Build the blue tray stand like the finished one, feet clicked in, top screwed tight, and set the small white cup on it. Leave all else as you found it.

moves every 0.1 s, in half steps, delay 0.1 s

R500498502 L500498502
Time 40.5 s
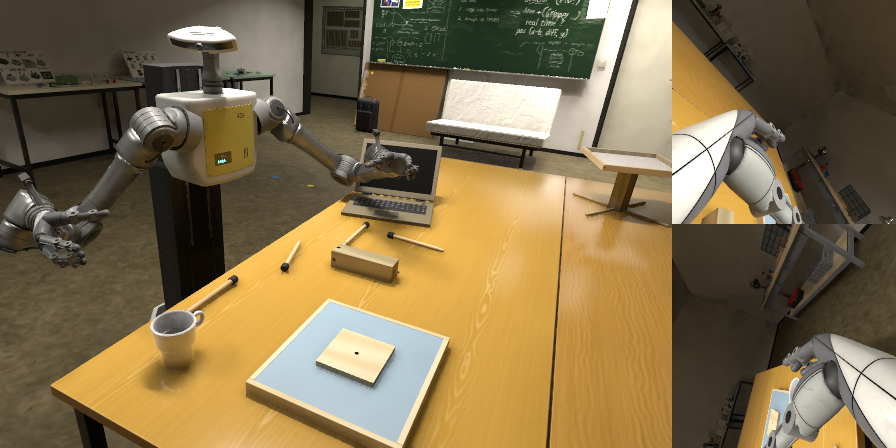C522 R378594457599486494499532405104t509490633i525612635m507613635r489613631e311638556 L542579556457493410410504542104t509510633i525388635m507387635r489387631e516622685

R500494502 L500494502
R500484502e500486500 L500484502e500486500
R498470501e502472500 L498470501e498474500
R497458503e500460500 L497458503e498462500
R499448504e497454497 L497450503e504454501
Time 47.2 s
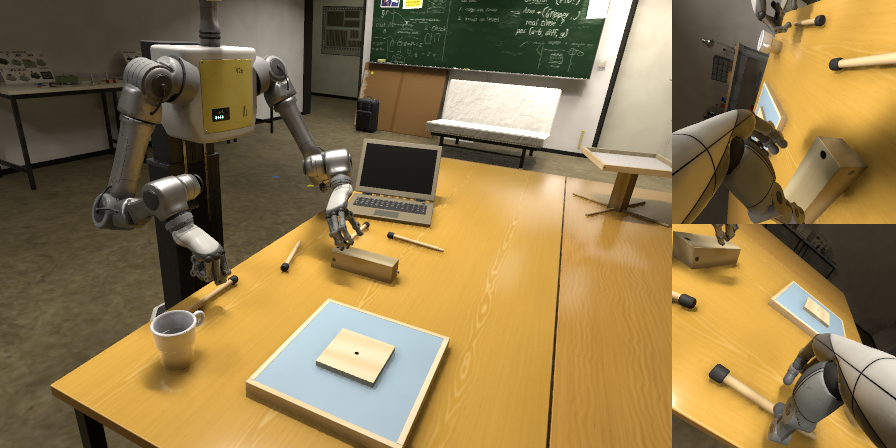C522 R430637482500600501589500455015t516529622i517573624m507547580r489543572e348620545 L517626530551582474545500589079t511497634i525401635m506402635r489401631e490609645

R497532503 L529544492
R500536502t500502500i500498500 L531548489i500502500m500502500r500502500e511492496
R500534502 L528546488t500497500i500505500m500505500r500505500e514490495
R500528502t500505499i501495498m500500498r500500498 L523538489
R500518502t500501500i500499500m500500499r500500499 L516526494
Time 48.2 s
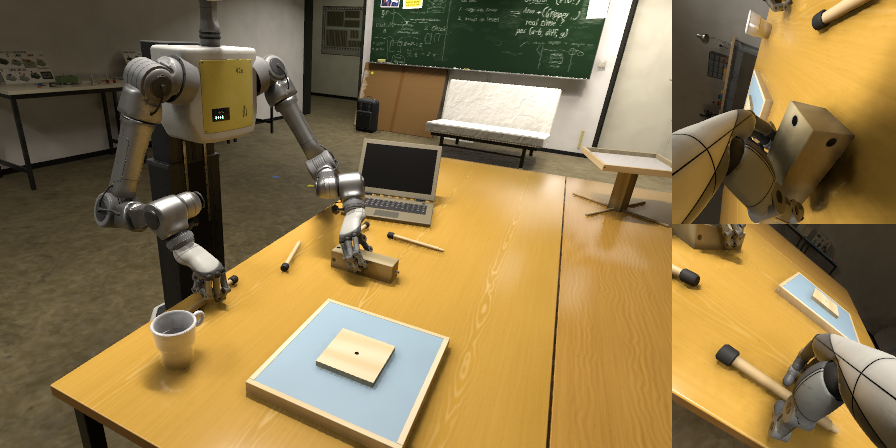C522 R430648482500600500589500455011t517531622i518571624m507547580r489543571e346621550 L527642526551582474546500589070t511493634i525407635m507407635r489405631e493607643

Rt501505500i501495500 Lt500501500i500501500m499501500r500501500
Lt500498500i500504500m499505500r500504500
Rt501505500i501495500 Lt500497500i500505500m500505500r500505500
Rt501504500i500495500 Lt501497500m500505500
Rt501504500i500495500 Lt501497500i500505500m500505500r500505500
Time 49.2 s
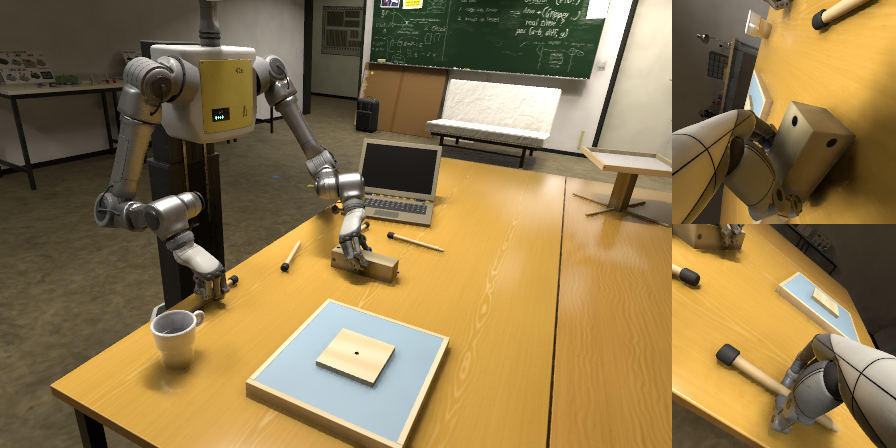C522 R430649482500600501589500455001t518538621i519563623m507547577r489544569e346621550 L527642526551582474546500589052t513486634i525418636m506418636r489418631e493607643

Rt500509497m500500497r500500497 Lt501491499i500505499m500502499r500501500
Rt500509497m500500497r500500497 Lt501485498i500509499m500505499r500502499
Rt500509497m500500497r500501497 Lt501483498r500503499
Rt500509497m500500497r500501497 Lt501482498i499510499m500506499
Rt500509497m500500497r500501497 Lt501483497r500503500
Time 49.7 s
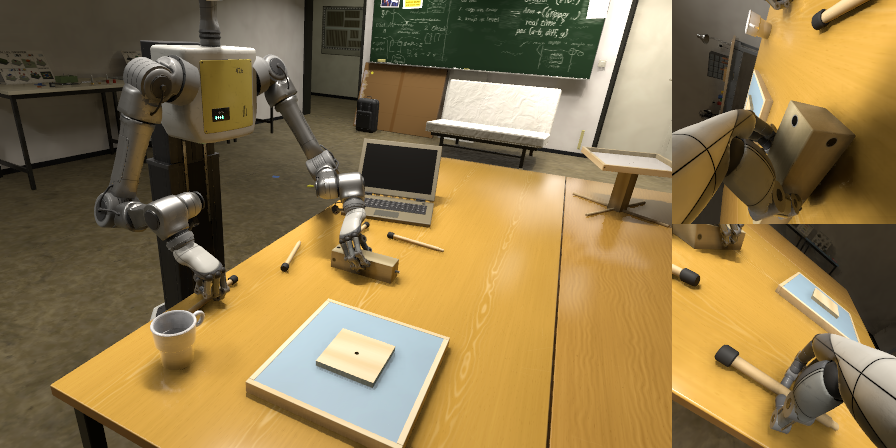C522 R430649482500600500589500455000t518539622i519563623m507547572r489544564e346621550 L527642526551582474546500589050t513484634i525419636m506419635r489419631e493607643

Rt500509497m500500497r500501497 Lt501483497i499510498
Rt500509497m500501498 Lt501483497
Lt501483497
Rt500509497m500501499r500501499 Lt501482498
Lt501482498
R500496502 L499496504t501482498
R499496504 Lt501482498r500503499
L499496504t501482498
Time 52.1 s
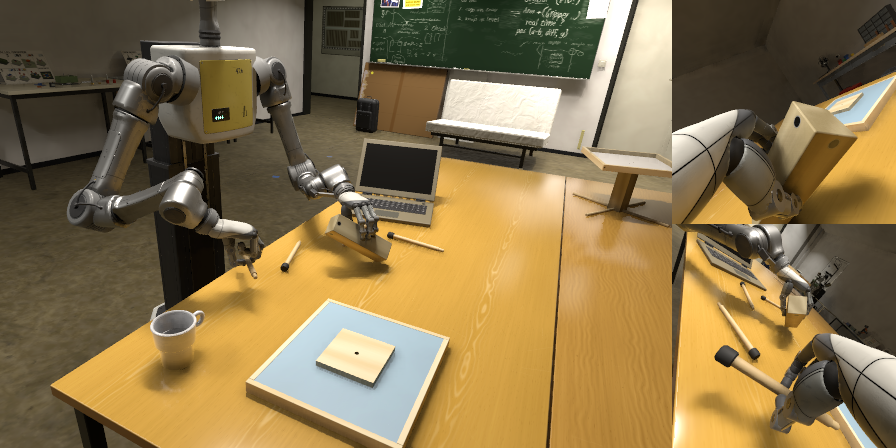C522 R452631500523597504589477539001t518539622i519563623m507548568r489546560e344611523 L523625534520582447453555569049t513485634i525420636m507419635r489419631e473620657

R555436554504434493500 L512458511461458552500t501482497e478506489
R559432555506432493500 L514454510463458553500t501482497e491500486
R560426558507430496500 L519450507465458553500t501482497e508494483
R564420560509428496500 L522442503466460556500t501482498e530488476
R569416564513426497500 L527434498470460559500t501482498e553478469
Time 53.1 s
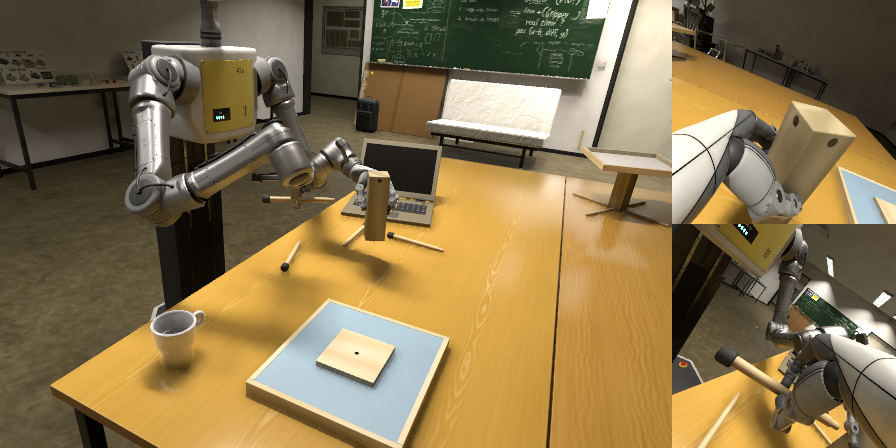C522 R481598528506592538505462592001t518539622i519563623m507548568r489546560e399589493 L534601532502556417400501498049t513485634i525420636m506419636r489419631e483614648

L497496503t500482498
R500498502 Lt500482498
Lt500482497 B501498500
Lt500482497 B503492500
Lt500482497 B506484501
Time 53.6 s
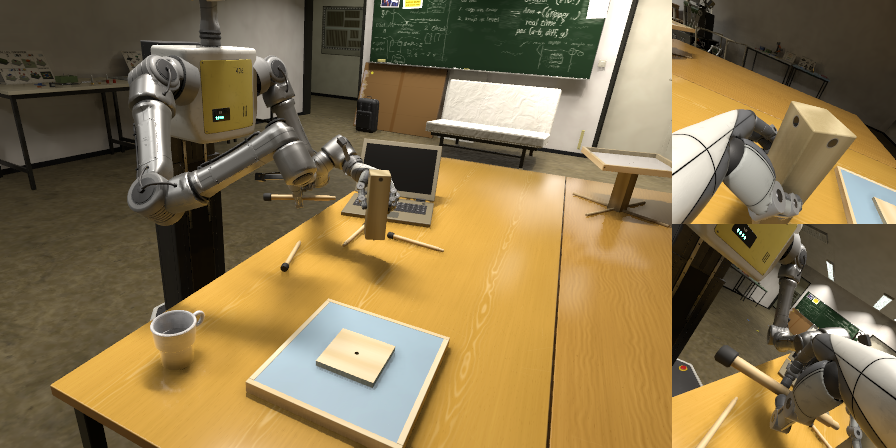C522 R481598528506592539504461592001t518539622i519563623m507548568r489546560e399588493 L534600532502557418400501498049t513485634i525420636m506419636r489419631e484614647

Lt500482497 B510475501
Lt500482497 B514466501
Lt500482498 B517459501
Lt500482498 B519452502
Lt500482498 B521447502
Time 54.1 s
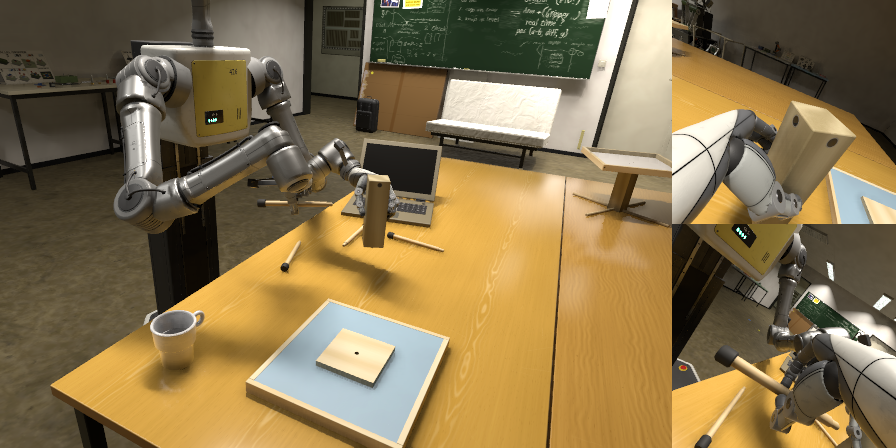C522 R479598513505592539504461592001t518539622i519563623m507548568r489546560e397588478 L531600517502557418400501498049t513485634i525420636m506419636r489419631e481614632

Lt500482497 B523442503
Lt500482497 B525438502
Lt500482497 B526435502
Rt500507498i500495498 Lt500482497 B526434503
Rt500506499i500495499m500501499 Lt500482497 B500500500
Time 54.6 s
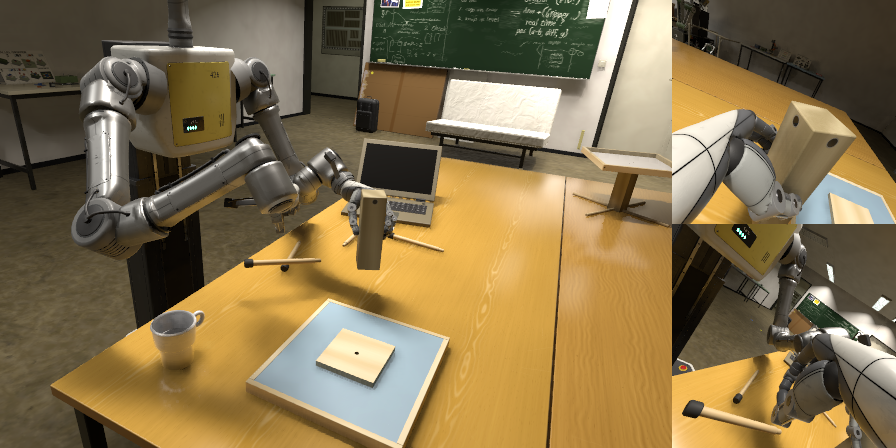C522 R473598481505592539503461592000t519544620i520557621m507548568r489546560e392588445 L526600485503557418400501497049t513485634i525420636m506419636r489419631e474614600

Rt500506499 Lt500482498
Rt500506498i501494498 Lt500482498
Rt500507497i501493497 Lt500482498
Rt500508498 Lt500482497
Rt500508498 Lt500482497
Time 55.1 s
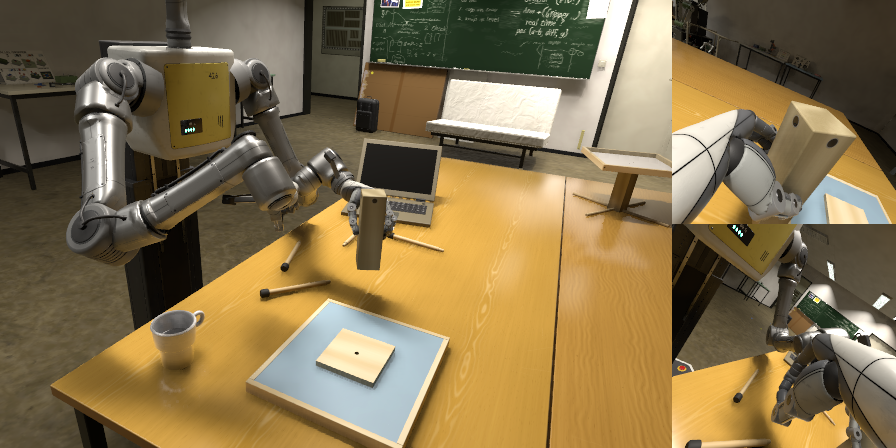C522 R474595488505593536503463593000t519545621i520557622m507549567r489546560e392589446 L527598492503555416400501497049t513485634i525420636m506419636r489419631e475614603

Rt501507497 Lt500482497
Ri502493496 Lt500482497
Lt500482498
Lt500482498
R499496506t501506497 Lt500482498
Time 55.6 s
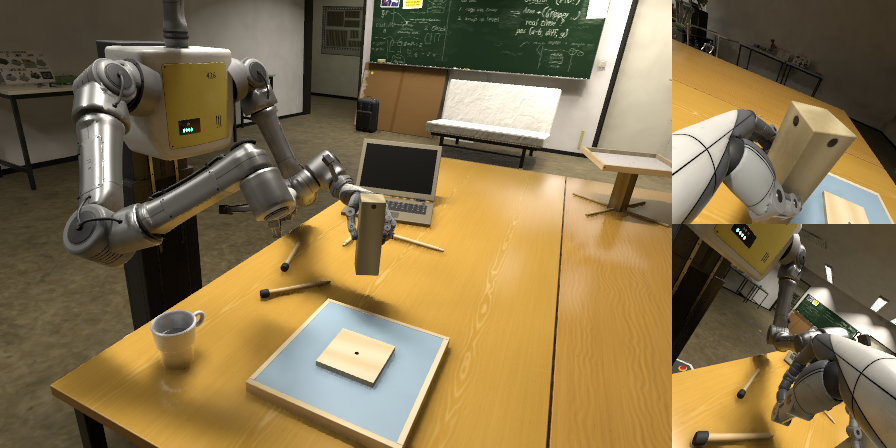C522 R473598480505592539503460592000t519546621i521557622m507549567r489546560e391589445 L525600484503557418400501497049t513485634i525420636m506419636r489419631e474614600

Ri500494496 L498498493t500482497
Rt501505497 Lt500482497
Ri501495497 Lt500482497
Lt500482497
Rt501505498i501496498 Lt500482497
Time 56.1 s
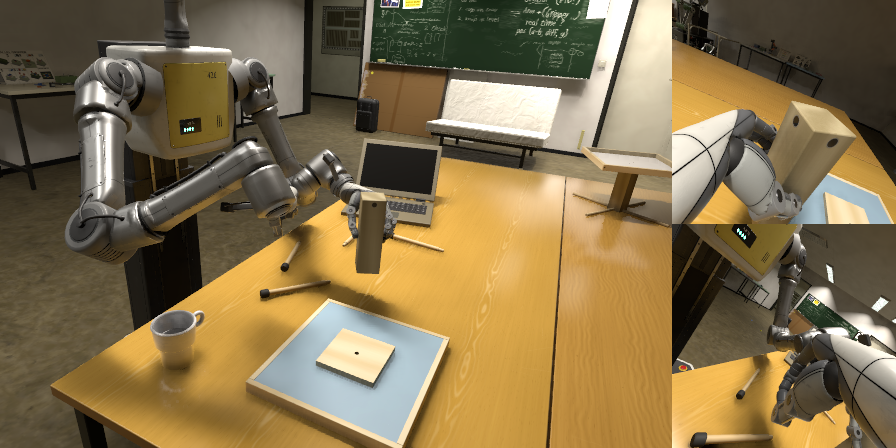C522 R473598480505592539503461592000t519545620i520557621m507549567r489546560e392588445 L525600484503557418400501497049t513485634i525420636m506419636r489419631e474614600

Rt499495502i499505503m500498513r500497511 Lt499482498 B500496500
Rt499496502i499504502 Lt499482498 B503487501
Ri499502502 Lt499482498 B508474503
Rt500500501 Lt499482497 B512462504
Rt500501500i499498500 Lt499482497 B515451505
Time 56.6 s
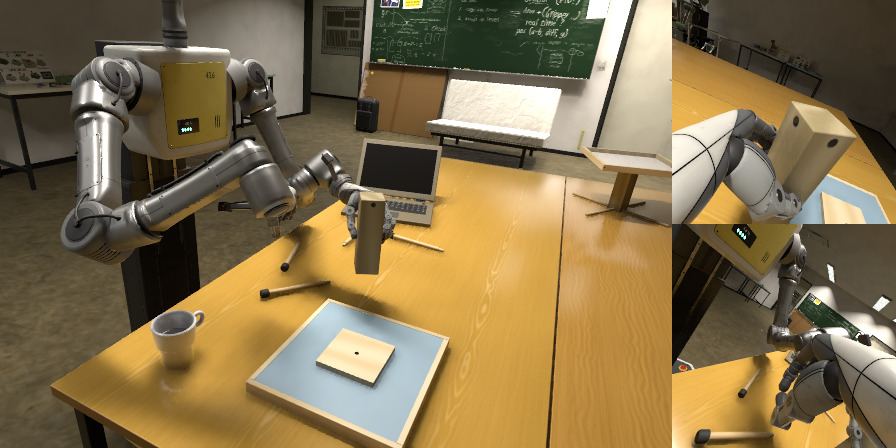C522 R472597478505592539503461592000t518542622i520560623m507547579r489543570e391588439 L525600483503556417400501497049t513485634i525420636m506419636r489419631e473614595

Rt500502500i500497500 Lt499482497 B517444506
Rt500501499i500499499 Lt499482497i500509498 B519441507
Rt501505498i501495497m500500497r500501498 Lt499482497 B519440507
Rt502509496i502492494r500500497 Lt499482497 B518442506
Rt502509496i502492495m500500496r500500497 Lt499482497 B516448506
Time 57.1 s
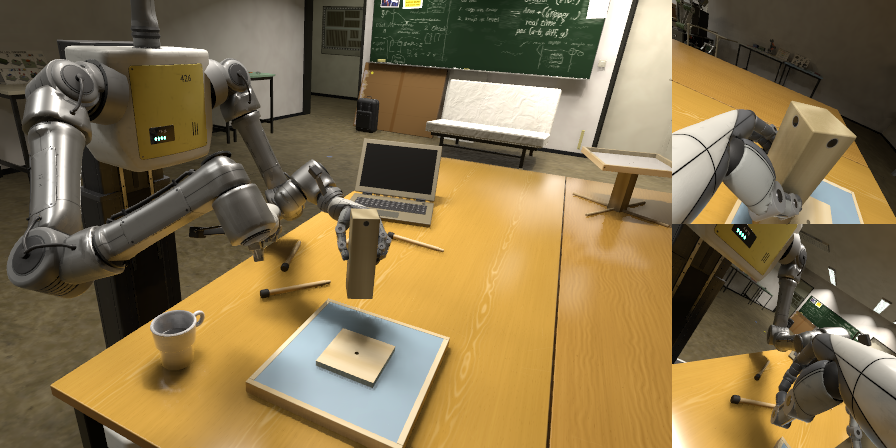C522 R466598448504592539501461592000t519543621i520557623m507547579r489544570e386588410 L519600453505557418400501494049t513485634i525420636m506419636r489419631e465614567

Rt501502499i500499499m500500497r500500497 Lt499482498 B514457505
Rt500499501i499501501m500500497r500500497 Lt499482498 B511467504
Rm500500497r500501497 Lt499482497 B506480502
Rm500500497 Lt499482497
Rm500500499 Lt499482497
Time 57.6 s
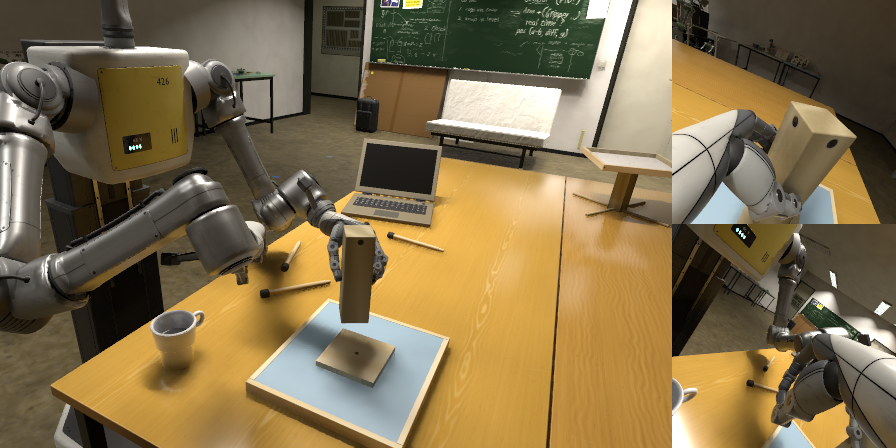C522 R463598428504592540499460592000t519544622i520558623m507547574r489544565e383588389 L515600434507557418400501493049t513485634i525420635m506419636r489419631e459614548

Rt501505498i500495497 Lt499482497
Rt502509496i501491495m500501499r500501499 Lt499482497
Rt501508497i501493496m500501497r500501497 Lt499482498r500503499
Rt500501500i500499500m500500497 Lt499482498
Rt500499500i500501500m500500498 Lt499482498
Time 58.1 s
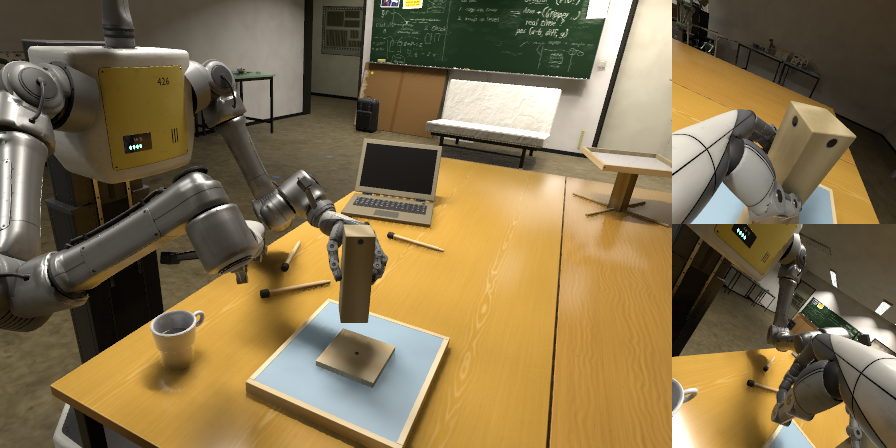C522 R463598428504592539499461592000t519545621i520557622m507548571r489546563e383588389 L515600435506557418400501493049t513485634i525420635m506419636r489419631e459614548

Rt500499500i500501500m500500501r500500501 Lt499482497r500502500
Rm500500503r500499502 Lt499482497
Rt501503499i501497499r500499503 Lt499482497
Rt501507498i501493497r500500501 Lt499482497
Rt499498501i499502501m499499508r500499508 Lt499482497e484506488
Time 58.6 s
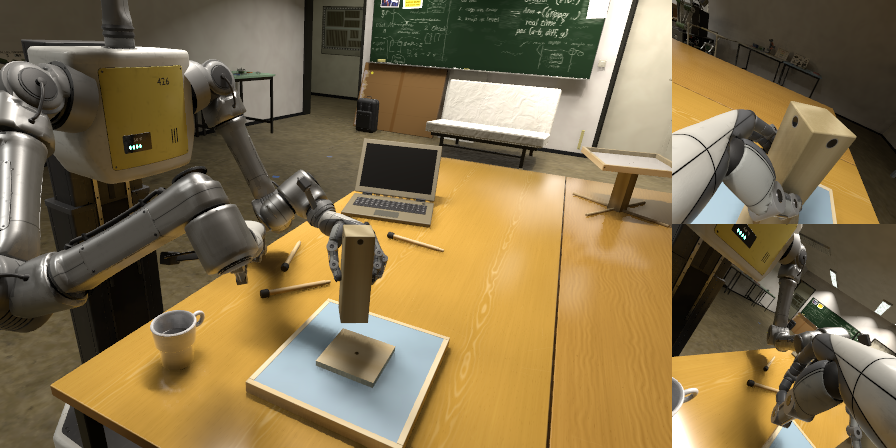C522 R463598429504592539499461592000t519544621i520558623m507548572r489545564e383588389 L515600435507557418400501493049t513485634i525420635m506419636r489419631e459614548

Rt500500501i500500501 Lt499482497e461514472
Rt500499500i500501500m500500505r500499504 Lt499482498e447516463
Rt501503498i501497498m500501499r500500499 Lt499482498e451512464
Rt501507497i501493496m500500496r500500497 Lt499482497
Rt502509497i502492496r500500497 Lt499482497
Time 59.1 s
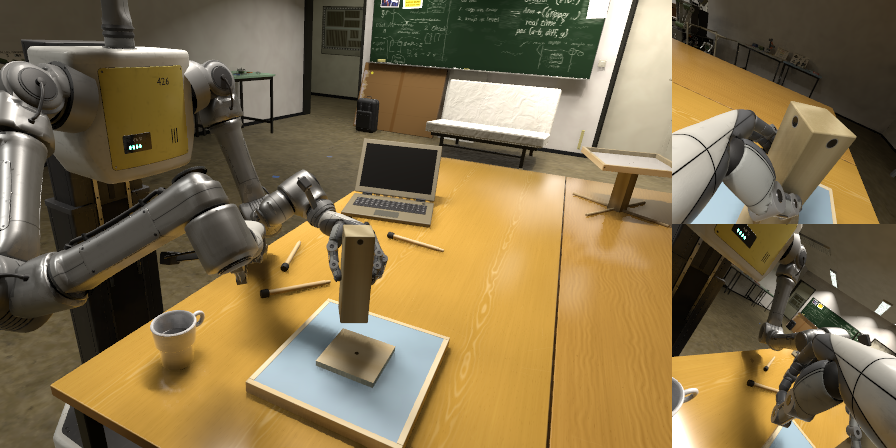C522 R463598429504592539499461592000t519544621i520558623m507547579r489544570e383588389 L515600435506557418400501493049t513485634i525420635m506419636r489419631e450617542

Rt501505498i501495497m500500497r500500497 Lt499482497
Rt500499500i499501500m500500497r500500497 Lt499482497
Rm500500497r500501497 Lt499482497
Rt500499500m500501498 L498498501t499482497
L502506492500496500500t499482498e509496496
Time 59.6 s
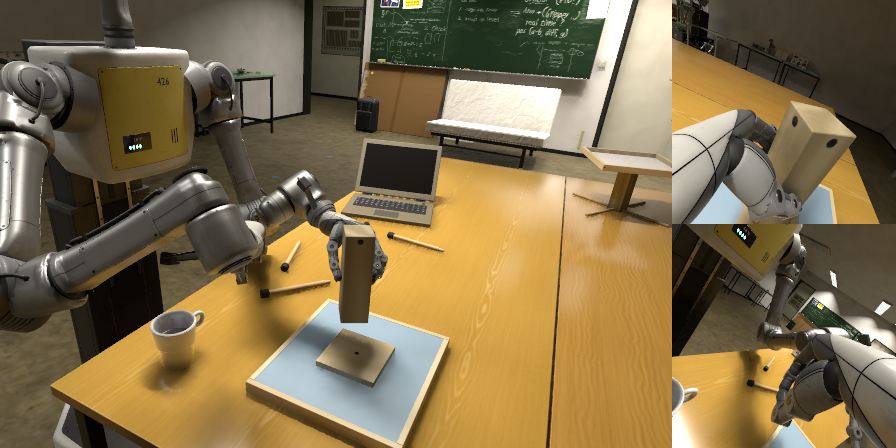C522 R463598429504592539499461592000t519544621i520559622m507547573r489544565e383588389 L515600435506557418400501493049t513485634i525420635m506419636r489419631e449617541

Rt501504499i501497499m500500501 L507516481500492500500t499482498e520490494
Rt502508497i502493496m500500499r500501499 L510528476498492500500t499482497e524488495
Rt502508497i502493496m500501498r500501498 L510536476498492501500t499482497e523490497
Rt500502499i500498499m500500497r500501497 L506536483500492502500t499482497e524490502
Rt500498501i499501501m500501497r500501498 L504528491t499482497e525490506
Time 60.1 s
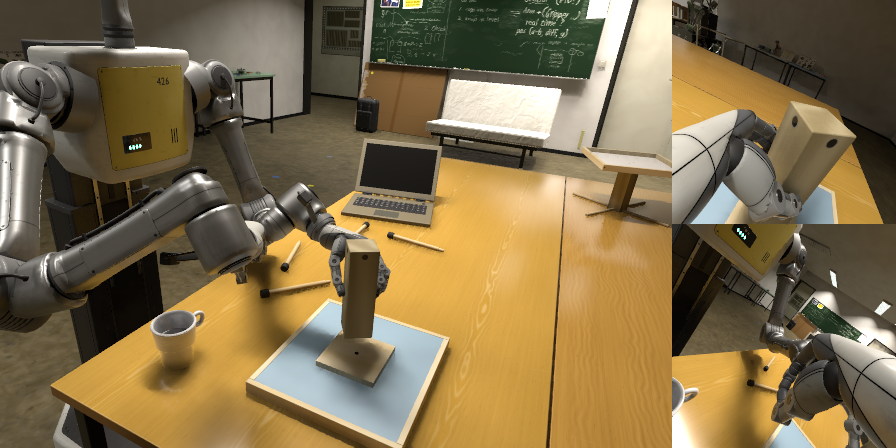C522 R463598428504592539499461592000t519546621i521558622m507548572r489545563e383588389 L517605430510557418401501488049t513485634i525420635m507419636r489419631e452615540

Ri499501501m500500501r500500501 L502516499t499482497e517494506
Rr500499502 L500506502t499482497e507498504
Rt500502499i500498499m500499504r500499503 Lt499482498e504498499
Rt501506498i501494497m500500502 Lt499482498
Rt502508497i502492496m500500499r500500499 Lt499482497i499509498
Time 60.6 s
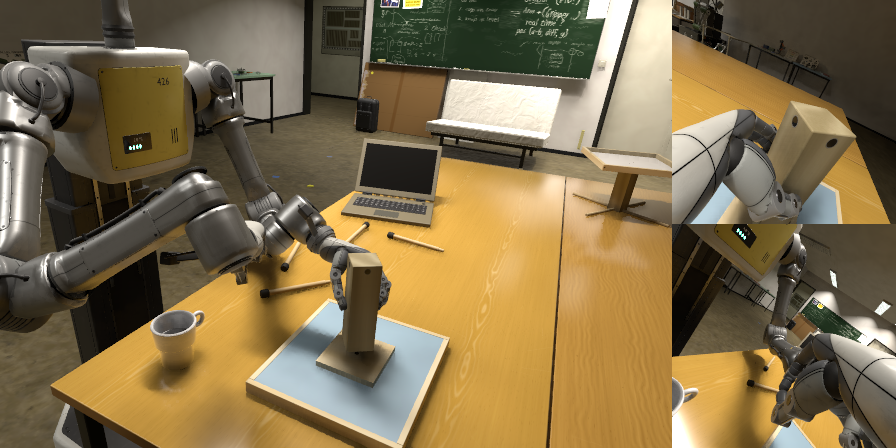C522 R463598429504592539499461592000t519544621i520559623m507548571r489545563e383588389 L518611428512557419401500485049t513485634i525420635m507419636r489419631e456614542

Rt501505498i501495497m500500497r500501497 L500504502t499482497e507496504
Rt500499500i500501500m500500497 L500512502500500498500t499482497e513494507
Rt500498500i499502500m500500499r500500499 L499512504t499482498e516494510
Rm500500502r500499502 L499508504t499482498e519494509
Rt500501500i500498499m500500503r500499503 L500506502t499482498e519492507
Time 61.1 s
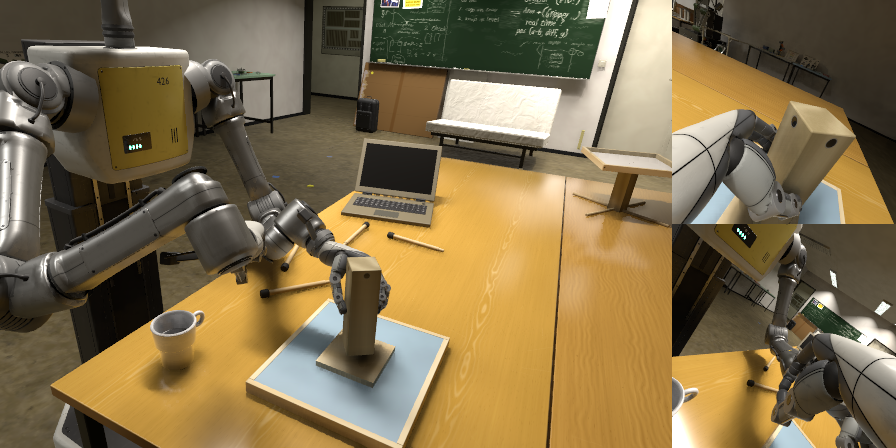C522 R463598429504592539499461592000t519545621i520559622m507548569r489546561e383588389 L518613428513557419401501485049t513485634i525420635m506419636r489419631e457613543

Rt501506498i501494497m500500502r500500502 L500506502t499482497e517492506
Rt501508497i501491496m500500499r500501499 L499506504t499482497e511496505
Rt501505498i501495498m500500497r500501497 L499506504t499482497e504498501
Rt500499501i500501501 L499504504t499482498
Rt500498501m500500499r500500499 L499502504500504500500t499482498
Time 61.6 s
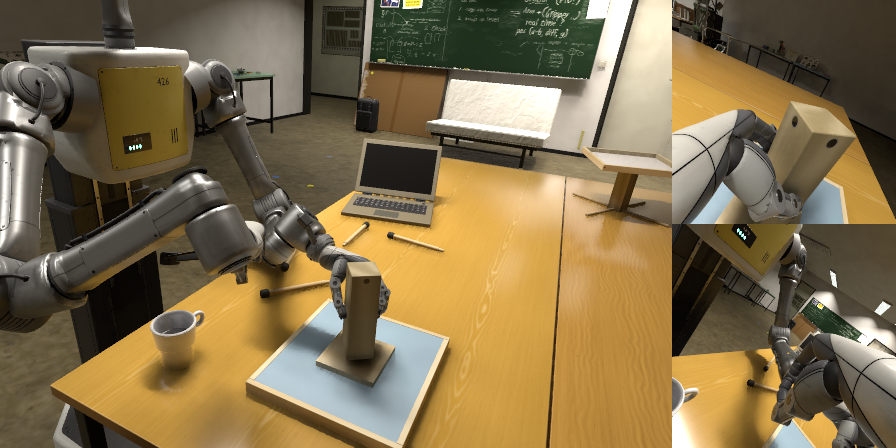C522 R463598429504592539499461592000t519546620i520557622m507548570r489546562e383588389 L518616427513557419401501485049t513485634i525420635m506419636r489419631e460613545

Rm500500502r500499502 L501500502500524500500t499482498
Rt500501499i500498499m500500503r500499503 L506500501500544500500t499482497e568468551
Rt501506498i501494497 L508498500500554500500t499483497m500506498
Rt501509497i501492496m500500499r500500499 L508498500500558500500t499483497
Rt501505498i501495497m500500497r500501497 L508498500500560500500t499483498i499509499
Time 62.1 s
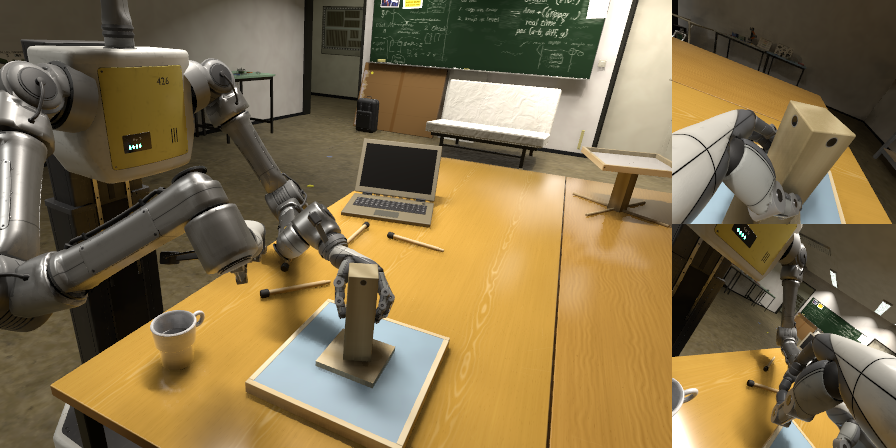C522 R463598429504592539499461592000t519545621i520558622m507548572r489545564e383588389 L518617427491557418401501511049t513485634i525420635m506419635r489419631e471607554

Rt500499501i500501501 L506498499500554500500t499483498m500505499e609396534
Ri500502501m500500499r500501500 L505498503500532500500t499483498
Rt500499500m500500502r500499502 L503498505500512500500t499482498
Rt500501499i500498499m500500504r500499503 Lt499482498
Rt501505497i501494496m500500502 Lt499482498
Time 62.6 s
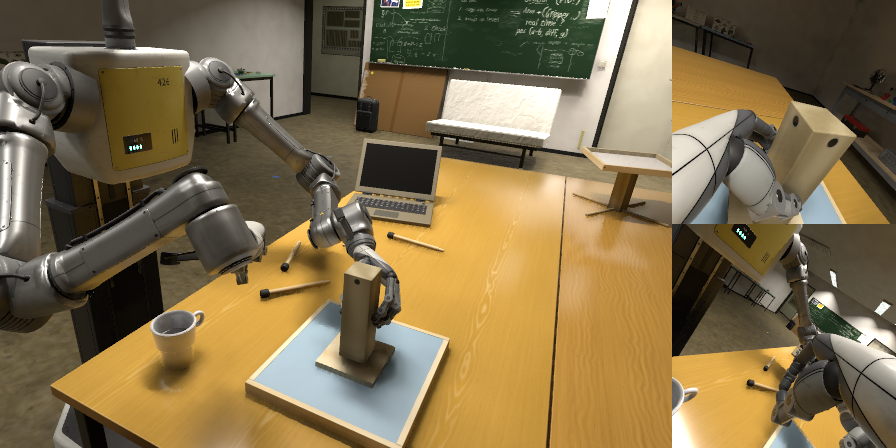C522 R463598428504592539499461592000t519544622i520560623m507548570r489546562e383589389 L518617427463556426411501546049t513485634i525420635m507419635r489419631e491590561

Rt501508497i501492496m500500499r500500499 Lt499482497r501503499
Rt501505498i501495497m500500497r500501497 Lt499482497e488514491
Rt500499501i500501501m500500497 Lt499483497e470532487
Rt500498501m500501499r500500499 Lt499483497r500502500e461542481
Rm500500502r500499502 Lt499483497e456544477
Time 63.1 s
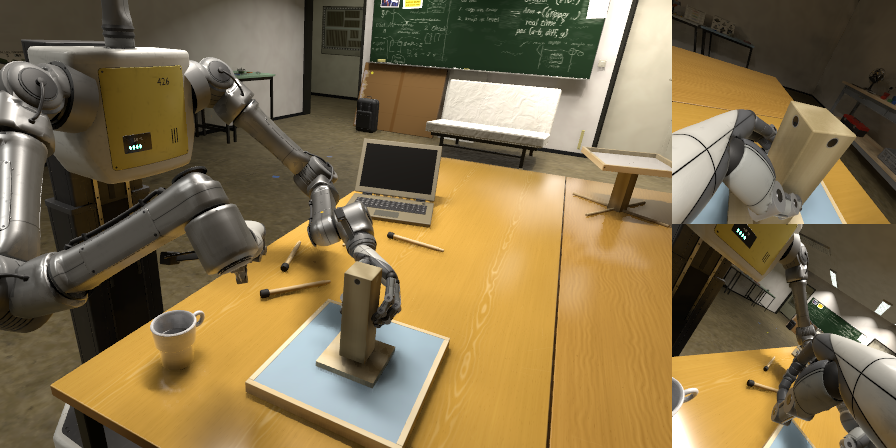C522 R463598429504592539499461592000t519545621i521558622m507548569r489546561e383588389 L518617427463556426411501546049t513485634i525420636m507419635r490419631e488593561

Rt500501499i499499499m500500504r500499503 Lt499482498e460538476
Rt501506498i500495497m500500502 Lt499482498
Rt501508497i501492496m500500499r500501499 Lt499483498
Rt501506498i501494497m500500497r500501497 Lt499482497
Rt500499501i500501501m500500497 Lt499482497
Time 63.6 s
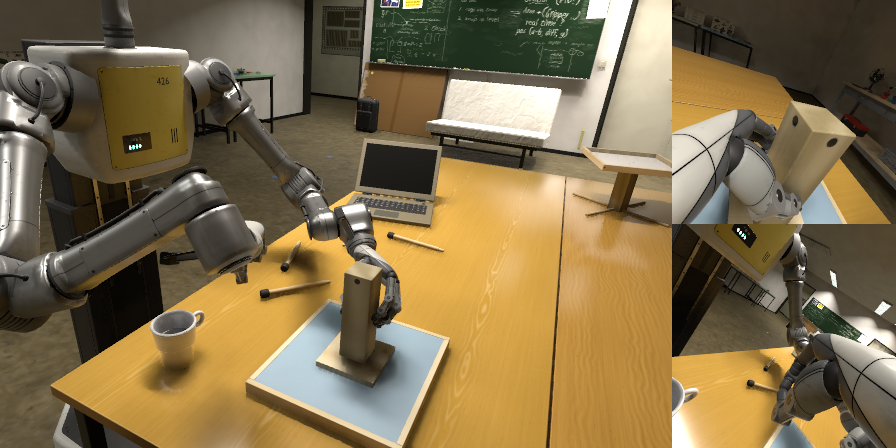C522 R463598429504592539499461592000t519546621i520558622m507548571r489545564e383588389 L518617427463557426411501546049t513485634i525420636m507419635r490419631e480600557

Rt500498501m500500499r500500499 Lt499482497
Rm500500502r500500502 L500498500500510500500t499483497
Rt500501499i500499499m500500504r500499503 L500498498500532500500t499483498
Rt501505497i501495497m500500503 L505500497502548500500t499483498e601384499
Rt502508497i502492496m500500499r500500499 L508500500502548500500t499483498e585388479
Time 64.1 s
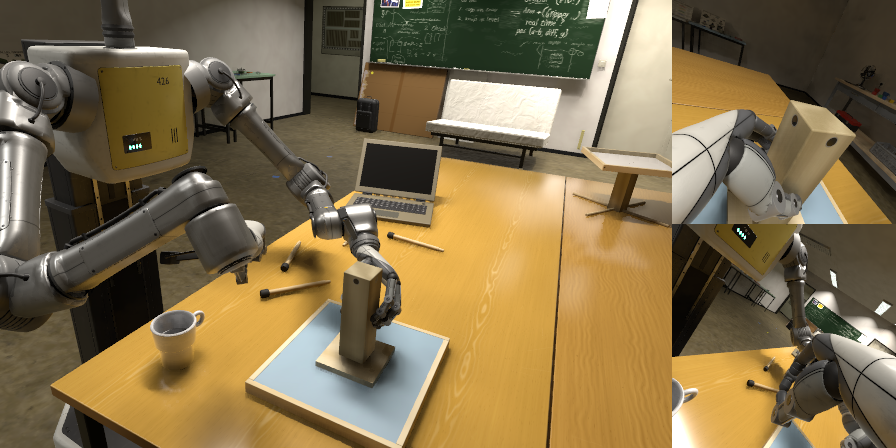C522 R463598429504592539499461592000t519544622i520559623m507548570r489546562e383588389 L518617427459557429414501551049t513484634i525419636m507419635r490419631e487594558

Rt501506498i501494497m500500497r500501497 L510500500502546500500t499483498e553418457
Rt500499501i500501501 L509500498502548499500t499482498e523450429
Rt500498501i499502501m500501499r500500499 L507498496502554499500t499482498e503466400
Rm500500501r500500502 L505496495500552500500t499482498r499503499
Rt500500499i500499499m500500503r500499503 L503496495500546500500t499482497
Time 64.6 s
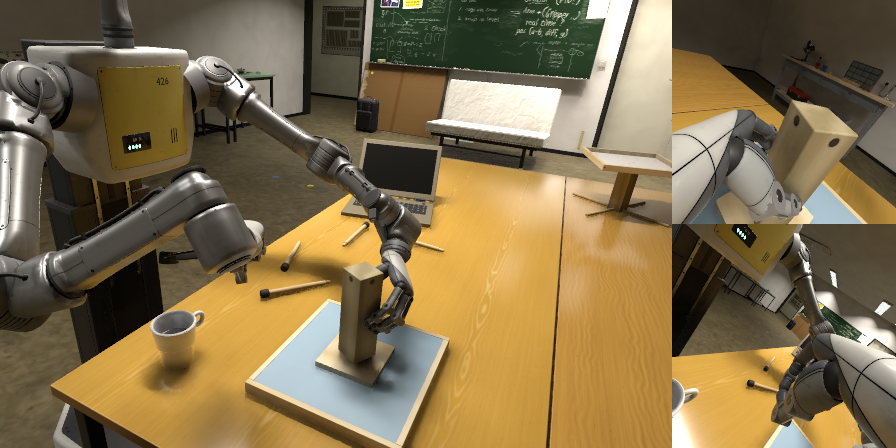C522 R463597429504592539499461592000t519545621i520559623m507548569r489546561e383588389 L519617426432557454444500583049t513485634i525420636m507420635r490419631e499575545

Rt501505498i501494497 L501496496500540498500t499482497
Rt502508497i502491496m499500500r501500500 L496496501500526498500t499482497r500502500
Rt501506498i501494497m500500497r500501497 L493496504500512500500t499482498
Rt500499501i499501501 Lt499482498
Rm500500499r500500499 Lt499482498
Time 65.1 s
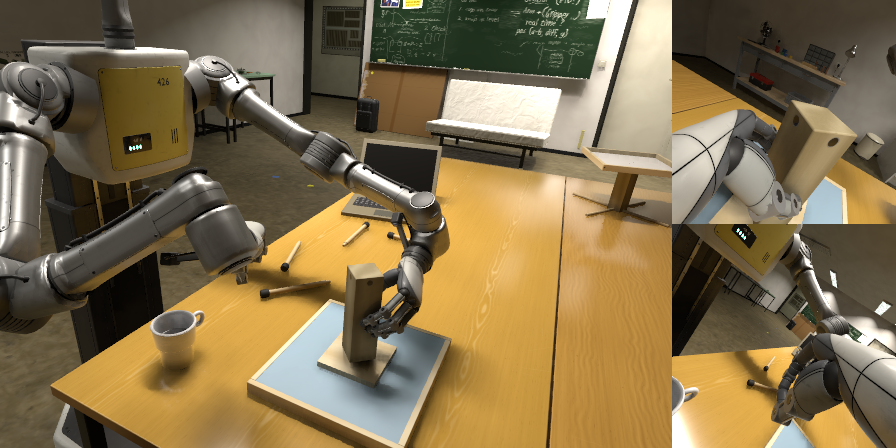C522 R463598428504592539499461592000t519546621i521557622m507548571r489545563e383589389 L519617426420556478474501596049t513485634i524420636m507419635r489419631e496566522

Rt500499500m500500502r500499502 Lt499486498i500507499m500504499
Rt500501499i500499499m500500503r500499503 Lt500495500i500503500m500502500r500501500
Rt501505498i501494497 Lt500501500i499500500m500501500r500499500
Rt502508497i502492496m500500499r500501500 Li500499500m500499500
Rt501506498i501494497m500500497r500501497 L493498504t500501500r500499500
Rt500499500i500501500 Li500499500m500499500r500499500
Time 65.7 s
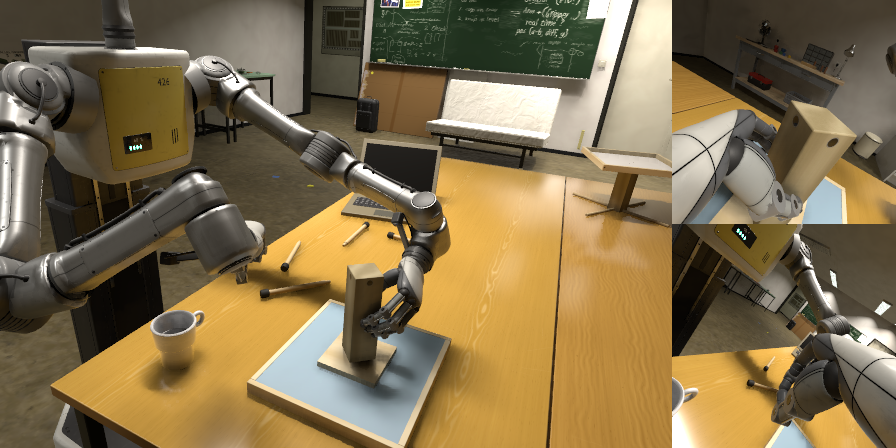C522 R463598429504592539499461592000t519545621i520557622m507548571r489545564e383589389 L519617426420557479475501597052t512486634i524418636m507418636r489418631e495565522

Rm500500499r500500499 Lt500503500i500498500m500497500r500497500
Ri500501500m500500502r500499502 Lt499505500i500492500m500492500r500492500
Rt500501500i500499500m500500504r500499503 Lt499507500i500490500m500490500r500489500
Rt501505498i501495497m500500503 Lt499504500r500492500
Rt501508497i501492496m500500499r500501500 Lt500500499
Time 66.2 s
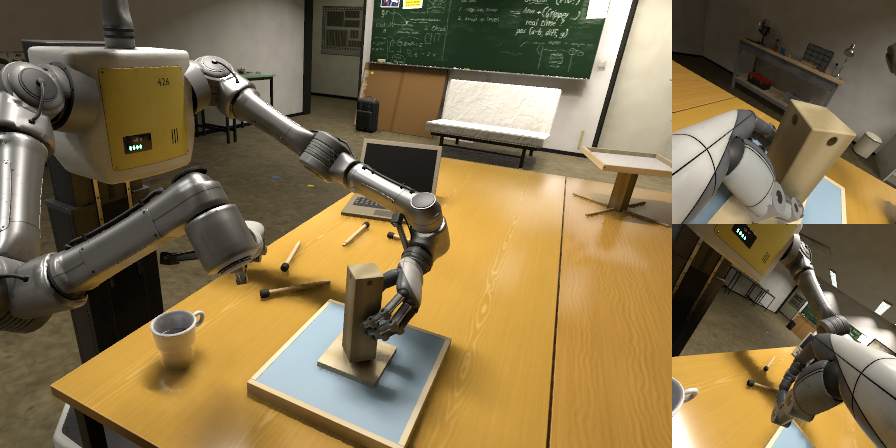C522 R463598429504592539499461592000t519544621i520559623m507548571r489545563e383589389 L519617426420556479475500597065t512492634i524410636m507410636r489410632e495566521

Rt501506498i501494497m500500497r500501497
Rt500499501i500501501m500500497 L497492503t500501500i500497500m500497500r500497500
Rt500498501m500501499r500500499 L497468503t499504500i500495500m500495500r500495500
Rm500500502r500499502 L495436505m500496500
Rt500501499i500499499m500500503r500499503 L497394505
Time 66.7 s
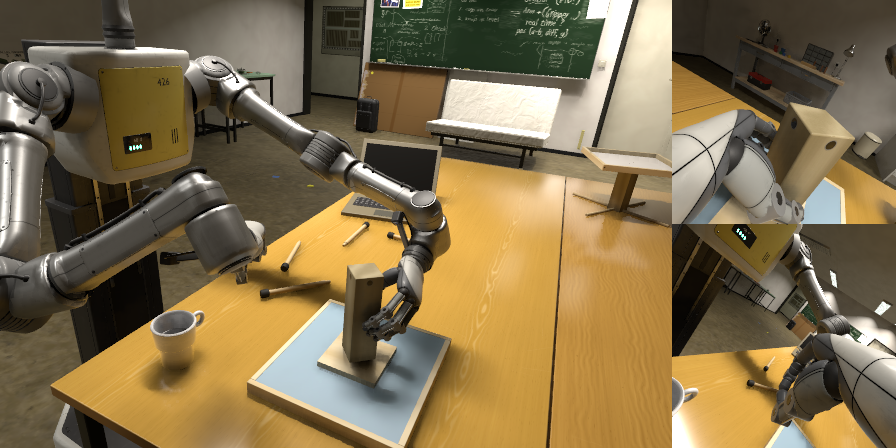C522 R463598428504592539499461592000t519544621i520559623m507548569r489546561e383589389 L519615425420556479475500597073t511494634i524404636m507404636r489404632e496565523

Rt501506498i500495497 L497360505
Rt502508497i501492496m500500499r500501500 L497372503
Rt501506498i501494497m500500497r500501497 L497408503
Rt500499501i500501501 L500450502
Rt500498501m500500499r500500499
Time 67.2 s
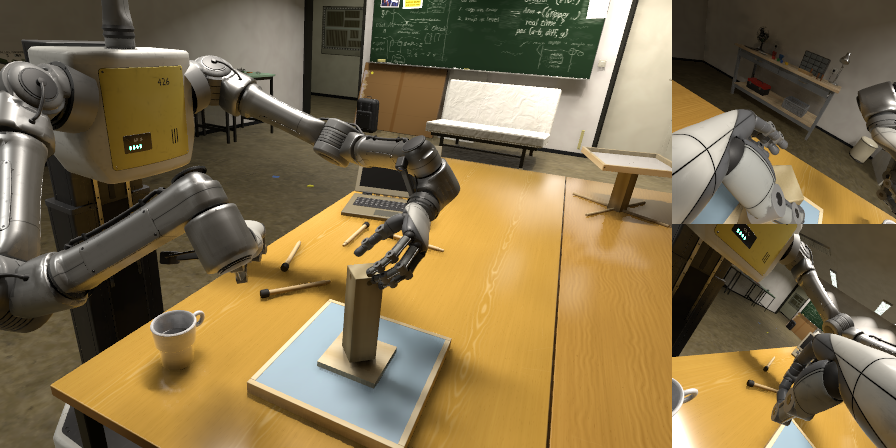C522 R463598429504592539499461592000t519546621i520557622m507548570r489546563e383589389 L519586426421557479475500597077t511496634i524402636m507402636r489402632e503558534

Rm500500502r500499502
Rt500501499i500499499m500500503r500499503 L497498503
Rt501505497i501495497
Rt502508496i502492495m500500499r500501499 Lt500502500i500498500m499504499r500501500
Ri501493496r500501498 Lt499506501i497493500m499520491r499514498
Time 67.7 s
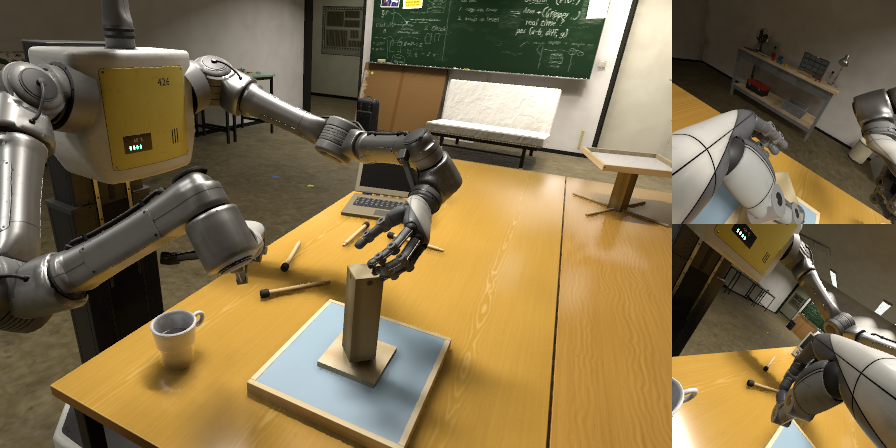C522 R463598429504592539499461592000t519545621i520558622m507548571r489545564e383589389 L519584426420556479475500597077t511496634i524402636m507402636r489402632e504558534

Rm500501497r500501498 Lt498510500i494489499m499543471r499544480
Rt501506498r500501498 Lt498511499i493489498m500542456r500549458
Ri501495497 Lt499508499m501525458r501533448
Rt501505498m500500499 Lm501508480r502512466
Li499499500m501502492
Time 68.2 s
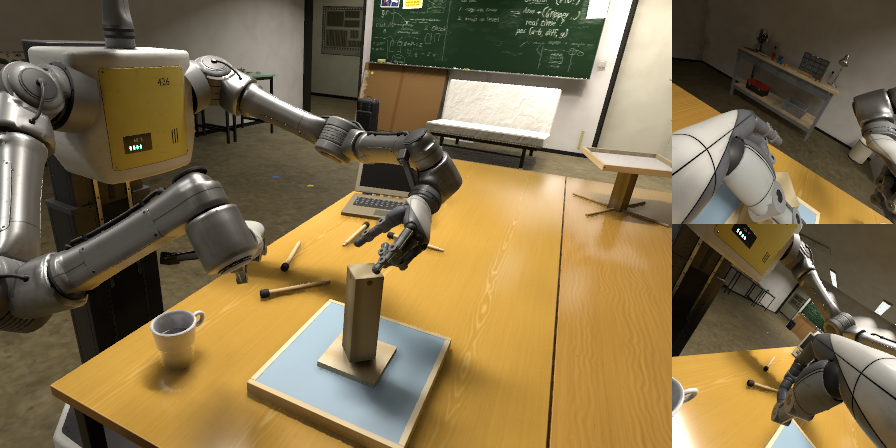C522 R463598429504592539499461592000t519546620i520557621m507549568r489547561e383589389 L519584426420556479475500597073t509509633i517389634m506452590r488455589e504558534

Ri501495497 Lm500500496r501500494
Rt501504498i501496497
Rt500500499i500499499m500501498r500501498 L499498504t501497500i500506501
R500498508t500496500i500503500m500500501r500499500 L505498522496498491500t501494500i500509501e507500524
R502500517500498498500t498488502i499512502m500499506r500498505 L514500546491494479500t501492501i500510501e513508565
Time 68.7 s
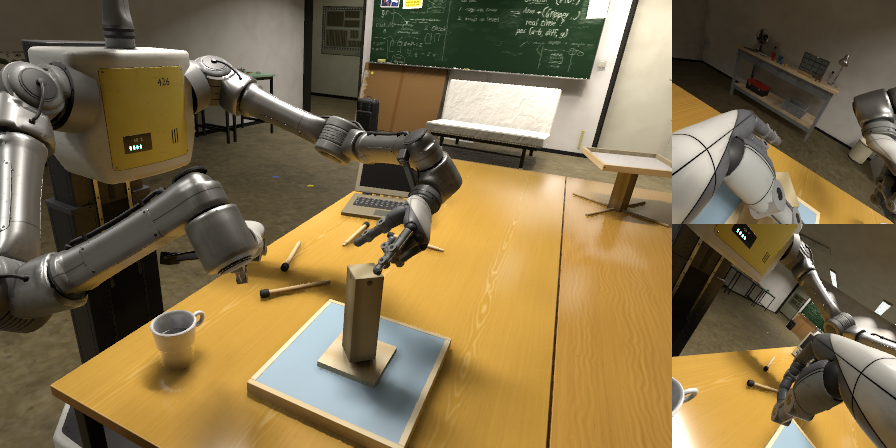C522 R463598429504592539499461592000t519545620i520558621m507549567r489547560e383589389 L519584426420556479475500597072t509509633i516390635m507453581r490456572e504558534

R507508532499496496500t497482502i498518502m500498511r500496508 L528512583487484468500t502491500i500510500
R510520545496494493500t497485502m500500507r500499506 L537526612485472461500t502490500i500510498
R511526550494490492500m499500506r500499506 L542538625486460466500t502489498i500510495
R513528550493490494500t500498500i499501500m500500504r500500505 L540546625486454474500t502490494i500510492
R513528548493490496500i499499501 L539550620486448482500t503490491i500510490
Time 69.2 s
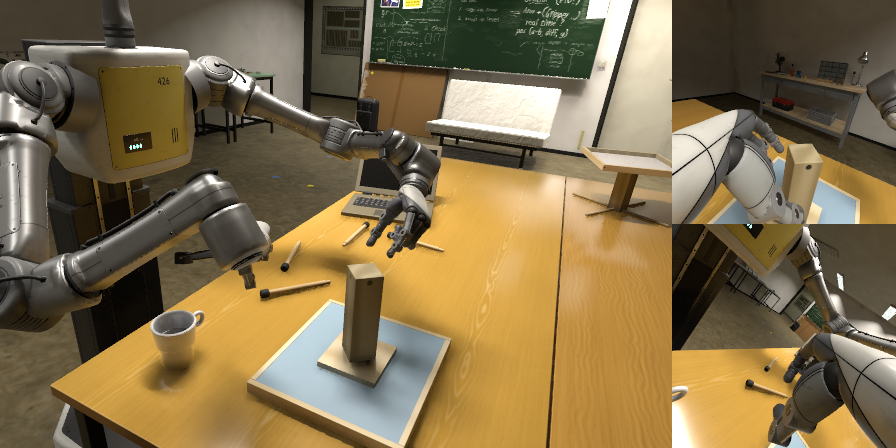C522 R465601436505592538495462592018t516528622i518576623m507548577r489544567e386591393 L527589444441572462462517591050t511495634i516406634m507453581r490456572e505564568

R512528546493490494500t500501500i500498501m500500501r500500501 L537552614488446489500t502491491i500509494
R510528544491490494500 L534550609488446497500t502490494i501509497e421580600
R510528545489490495500t500501500 L531550604489444502500t502491497i501509499e397614570
R511528548489488495500i500499500 L534554607490440506500e377630541
R513528550489488495500 L537556612493436511500t500496500i500503500
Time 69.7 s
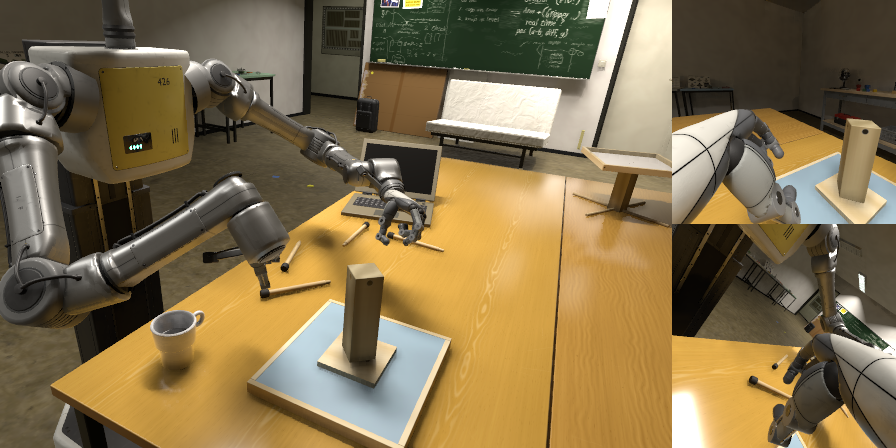C522 R468609448506595532484469594018t516527622i518574624m507547580r489544571e392594399 L539602473475572435428531562025t515479622i517423624m507453581r490456572e487582601

R512530552488488497500 L540558616496432516500t501496500
R512528552488488497500t500501500i500499500 L540556616500428518500t499503500i500502500r500500499
R514528555488488497500 L540554618503428523500t500499499i501506498m500500498r500500498
R513528557488490497500 L538552616506428526500t500498500i500501500m501500500r499500500
R513526557486490499500 L538548616512428528500t500496500i500502500m500500499r499500500
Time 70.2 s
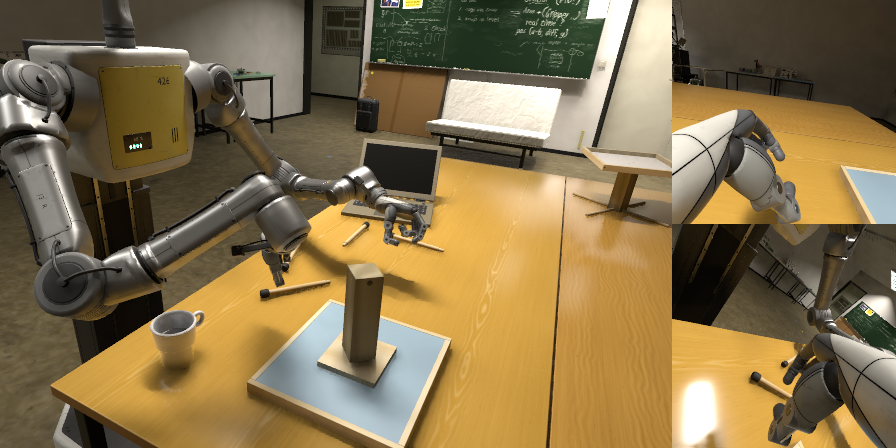C522 R473618463505598521472481594016t516528622i518573624m507547580r489544571e401595406 L552617506511569428402519503018t516475622i518429623m507453580r490456571e456609600

R513526559486488499500 L538544616518430529500t500498501i499497501m500500501r500500501e487526452
R514526561488488499500 L538538616523432532500e516508459
R514524561488490499500 L538534616527434533500i500498500e538496460
R514524563488492499500 L536528616533438535500e558482463
R513524565490492500500e546478532 L534526615536442537500e574470466
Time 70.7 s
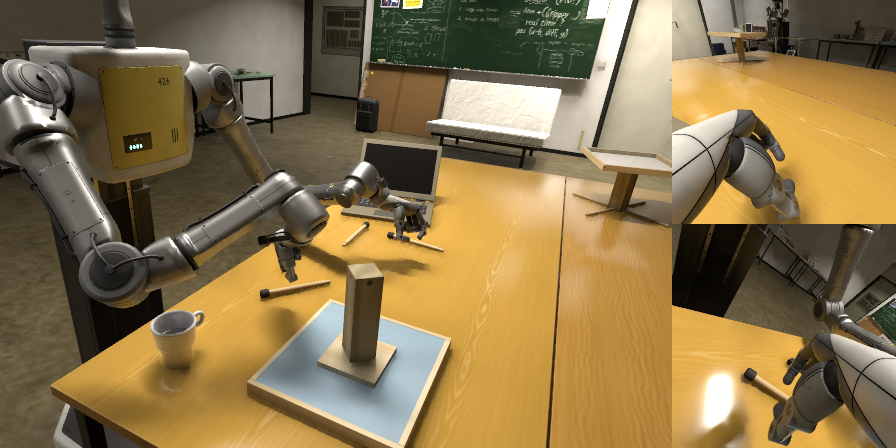C522 R477626478503599510462492592016t516528622i518573624m507547580r489544571e412595416 L563628538528584453415498447015t516471622i518427624m507453580r489456572e454614590

R513526565489492502500e555460519 L536520617542448541500e587456469
R516528563491494502500e554462525 L533518619545454544500e597444474
R512532552493496502500e537482536 L524518596538468538500
R506534536 L513520565526482529500
R500522518500500500500 L502514533514492518500
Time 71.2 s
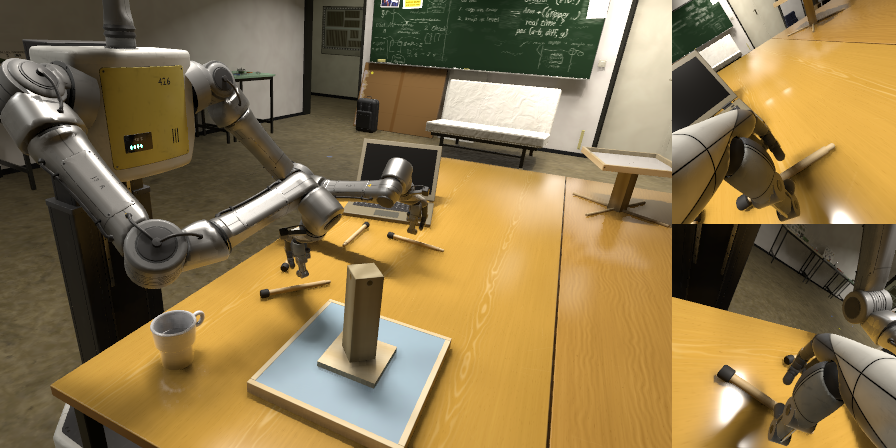C522 R481633493501600501456499590016t516528622i518573624m507547580r489544571e424588425 L571634568510599491444498417015t516471623i518427623m507453580r489456572e473604584

L499502512
hold
hold
hold
hold
L496498499
